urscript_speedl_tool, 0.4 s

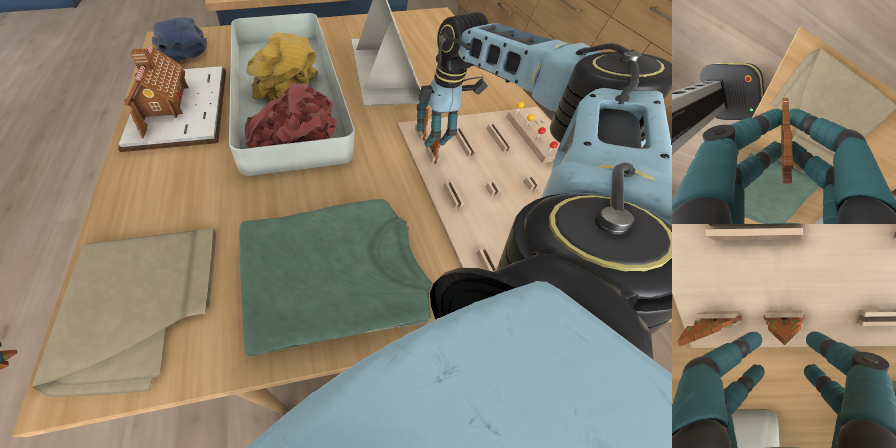R 232 494 612, 0 100 0, 17 0 -99, 40, tips 19 -28 131, 19 28 131, -19 28 131, -19 -28 131. L -373 340 63, 0 100 0, -64 0 77, 1, tips 19 10 129, 19 -7 128, -19 -8 128, -19 9 129. Base. Head -40 55. Camera 580, 0 82 57, 100 0 0

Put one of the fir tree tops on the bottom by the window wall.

speedl(in_tool([0.000, 0.001, 0.058, 0.00, 0.00, 0.00]), a=5) # right
rq_move(166) # right
set_thumb([0.000, 0.000, 0.000]) # right
set_index([0.000, 0.000, 0.000]) # right
set_middle([0.000, 0.000, 0.000]) # right
set_ring([0.000, 0.000, 0.000]) # right
speedl(in_tool([0.000, 0.000, 0.000, 0.00, 0.00, 0.00]), a=5) # left
rq_move(255) # left
set_thumb([0.000, 0.000, 0.000]) # left
set_index([0.000, 0.000, 0.000]) # left
set_middle([0.000, 0.000, 0.000]) # left
set_ring([0.000, -0.002, -0.004]) # left
set_base([0.000, 0.000, 0.000])
set_head([0.00, 0.00])
